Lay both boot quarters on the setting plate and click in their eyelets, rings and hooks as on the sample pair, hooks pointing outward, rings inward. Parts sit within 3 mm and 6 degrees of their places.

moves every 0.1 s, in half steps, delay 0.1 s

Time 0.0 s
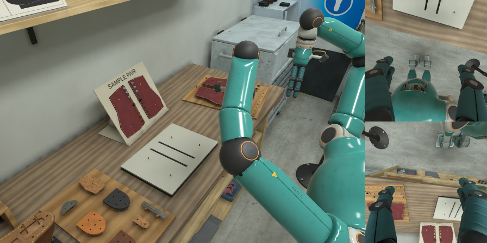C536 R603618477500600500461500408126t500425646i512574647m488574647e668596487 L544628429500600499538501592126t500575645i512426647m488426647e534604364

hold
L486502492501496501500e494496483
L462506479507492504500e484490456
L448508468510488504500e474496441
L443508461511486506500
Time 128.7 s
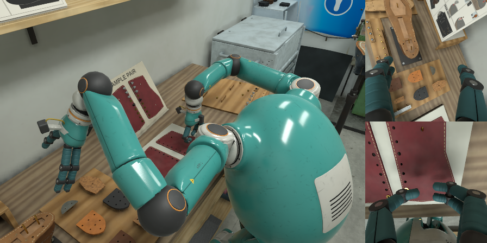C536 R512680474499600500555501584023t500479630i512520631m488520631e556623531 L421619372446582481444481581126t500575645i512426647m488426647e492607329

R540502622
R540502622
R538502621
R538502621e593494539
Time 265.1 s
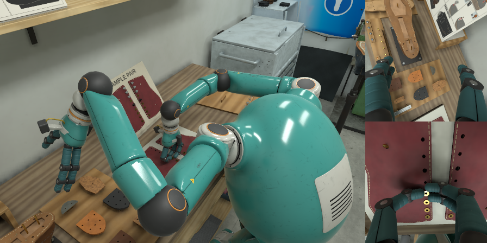C536 R489690453499600500555501584002t500488629i512506629m488510630e540630508 L421619372446582481444481580126t500575645i512426647m488426647e492606329

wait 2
R501506502
R501500502
R501496502
R501492502
hold
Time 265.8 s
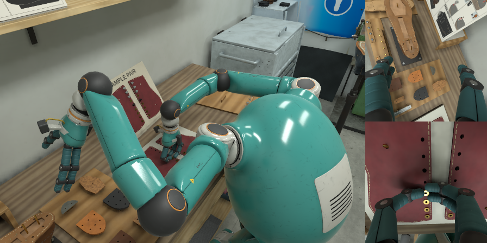C536 R489690453500600500555500584002t500488630i512506629m488509631e540629508 L421619372446582481444482580126t500575645i512426647m488426647e492606329

R500496500
hold
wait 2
R500502500
R500504500
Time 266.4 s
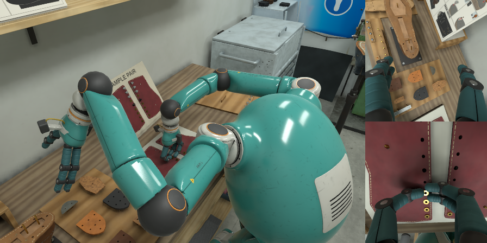C536 R489689453500600500555500584002t500488630i512506629m488509631e540629508 L421619372446582481444481580126t500575645i512426647m488426647e492606329

R500504500
Rt500503498
R500502500t500501499m500499499
Rt500499500i500501500m500501500
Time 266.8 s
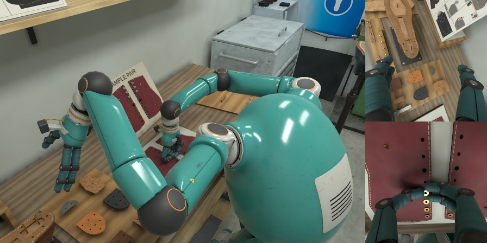C536 R489690453500600500555500584002t500488630i512506629m488509631e540629508 L421619372446582481444481580126t500575645i512426647m488426647e492606329

Rt500497500i500502500m500502500
Rt500496500i500504500m500504500
Rt500494500i500509501m500507500
Ri500509501
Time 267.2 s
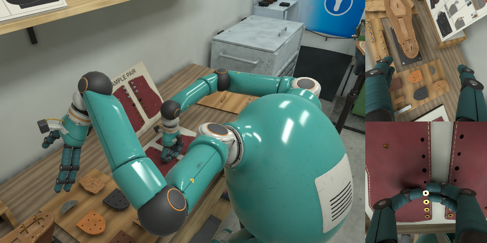C536 R489690453500600500555500584008t500485630i512509629m488512631e540630508 L421619372446582481444482580126t500575645i512426647m488426647e492606329

hold
Rt500499500
hold
hold
R502494501
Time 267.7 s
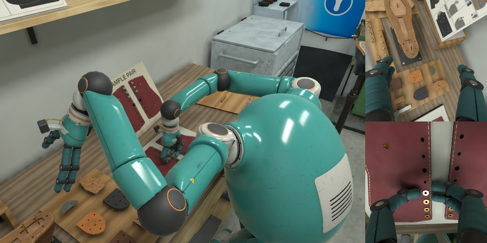C536 R489690453500600500555500584018t500481630i512517630m488517631e540630508 L421619372446582481444481580126t500575645i512426647m488426647e492606329

R502486501
R500472500
R501462502500502500500t500498500i500503501m500503500
R509462511500510500500
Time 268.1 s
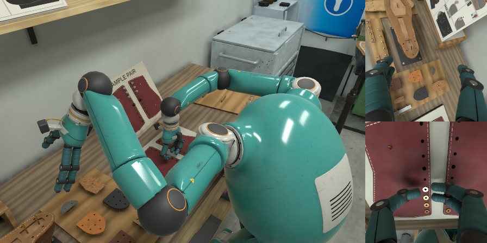C536 R490685453499600500556500583019t500481630i512517630m488517631e540627508 L421619372446582481444481580126t500575645i512426647m488426647e492606329

R518468524500518500500
R532480542500534500500i500502500
R547492561500548500500
R558498575500558500500
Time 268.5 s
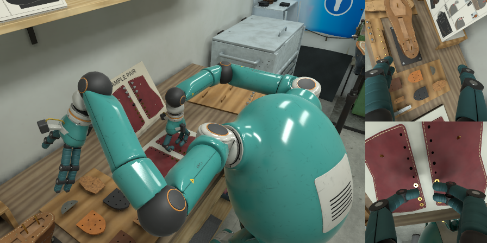C536 R495680460499600500570501571023t500479630i512520631m488520631e543624514 L421619372446582481444481581126t500575645i512426647m488426647e492606329

R562498582501566498500
R566498583499568498500
R565498585499568498500
R565500585501568498500
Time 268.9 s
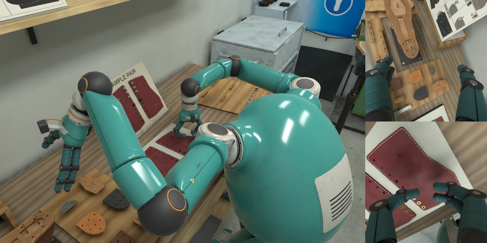C536 R510679480499600500597501523023t500479630i512520631m488520631e561624535 L421619372446582481444481581126t500575645i512426647m488426647e492606329

R564500583501568498500e584494564
R564500583500568500500e590488557
R564500583501568498500
R565500585501568498500
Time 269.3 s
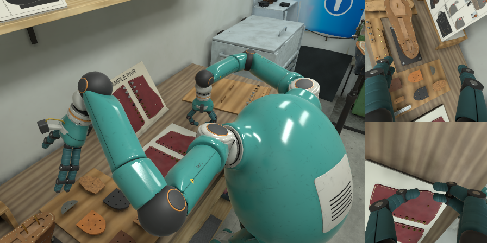C536 R522679496499600500598501478023t500479630i512520631m488520631e575623546 L421619372446582481444481581126t500575645i512426647m488426647e492607329

R563500585501568498500
R565500585500568500500
R563502585500566500500
R563502585501568498500
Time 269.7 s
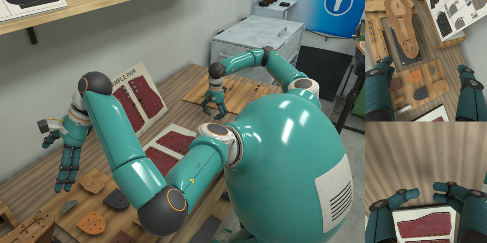C536 R538680517499600500570501429023t500479630i512520631m488520631e603622555 L421619372446582481444481581126t500575645i512426647m488426647e492606329

R563502585501568498500
R561500584500566500500
R563498585500566500500e592482491
R567500586501568498500e589478486
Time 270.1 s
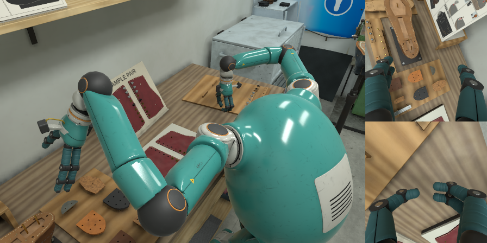C536 R552680535499600500525500403023t500479630i512520631m488520631e625619554 L421619372446582481444481581126t500575645i512426647m488426647e492606329

R566502583501568498500
R564502583500568500500
R563498585500566500500
R565498585500568500500
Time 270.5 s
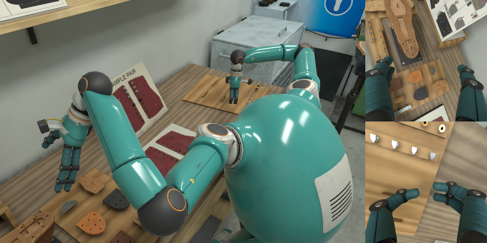C536 R567680554500600500474500403023t500479630i512520631m488520631e641616550 L421619372446582481444481581126t500575645i512426647m488426647e492607329

R563498585502566501500
R567500586501568498500
R566500583501568498500
R564500583500566500500
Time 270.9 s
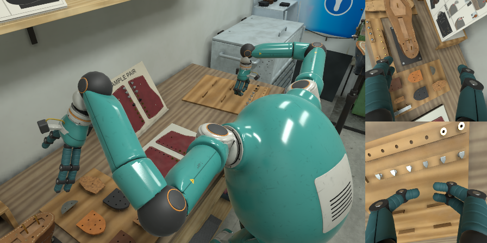C536 R579680570500600499435500424023t500479630i512520631m488520631e649615546 L421619372446582481444481581126t500575645i512426647m488426647e492607329

R566502583502568501500
R564502581502568499500e510492493
R566502583501568498500
R563500585500566500500
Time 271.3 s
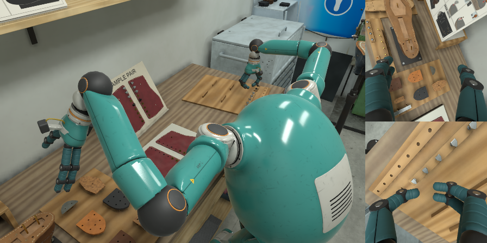C536 R594680588500600500406500466023t500479630i512520631m488520631e653614544 L421619372446582481444481580126t500575645i512426647m488426647e492607329

R564502583500566500500
R554504572502558499500
R542510558502546499500
R528520539502532499500
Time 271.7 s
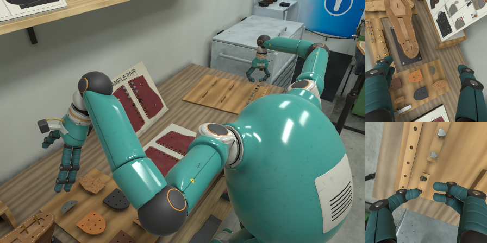C536 R608681606500600499401500515023t500479630i512520631m488520631e651616546 L421619372446582481444481581126t500575645i512426647m488426647e492607329

R518528524500520500500
R509526513500508500500
R503520505
R500514500
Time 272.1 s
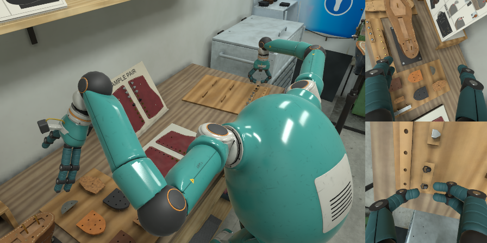C536 R610686610500600499403500524023t500479630i512520631m488520631e650618547 L421619372446582481444482581126t500575645i512426647m488426647e492607329

R501508498
hold
R500502500
hold
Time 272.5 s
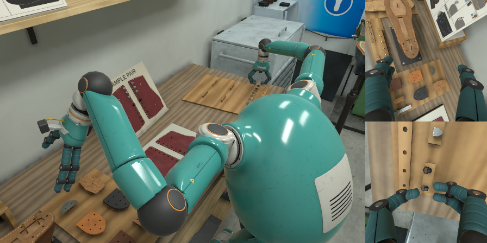C536 R610687610500600499403500524023t500479630i512520631m488520631e650618547 L421619372446582481444481580126t500575645i512426647m488426647e492607329

hold
hold
R501506498t500506500i500495500m500495500
R501512498
R501514498i500495500m500495500
